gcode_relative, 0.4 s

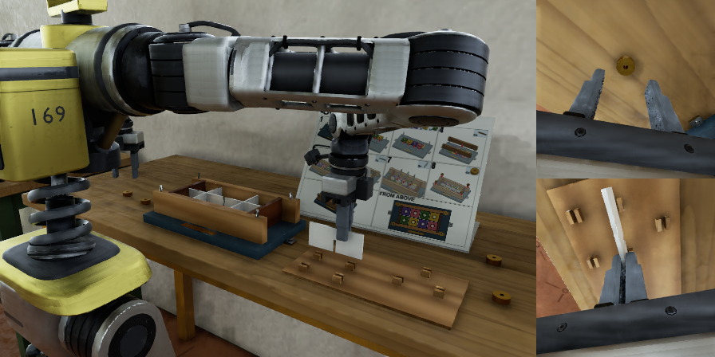R 324 -328 915, 0 0 -100, 100 1 0, 3. L 352 366 910, 0 0 -100, 49 -87 0, 48. Base. Camera -335 -616 1233, 78 55 -29, 57 -82 0

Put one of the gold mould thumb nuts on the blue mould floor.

T1 G91 G1 X-0.1 Y0.1 Z5.9 A0.0 B0.0 C0.0 S0.0
